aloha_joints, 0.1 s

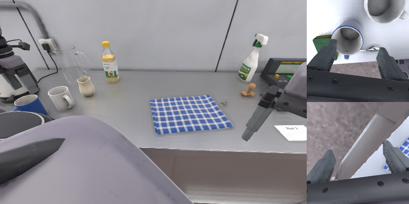R joints 116 9 -83 94 -63 99 -92, 341 5 241, 0 0 -100, 0 100 0, 94. L joints 67 132 -73 78 -76 93 -22, 48 723 153, 0 1 -100, 48 -88 -1, 80. Torso joints 384. Head 47 38. Camera 117 63 421, 54 58 -61, 73 -68 0
[1.172, 2.300, -1.267, 1.361, -1.319, 1.616, -0.390, 0.85, 2.026, 0.154, -1.446, 1.633, -1.104, 1.724, -1.598, 1.00, 0.384, 0.822, 0.660]

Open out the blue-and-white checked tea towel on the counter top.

[1.124, 2.306, -1.178, 1.511, -1.276, 1.638, -0.190, 0.77, 2.026, 0.153, -1.446, 1.631, -1.104, 1.724, -1.598, 1.00, 0.384, 0.822, 0.660]
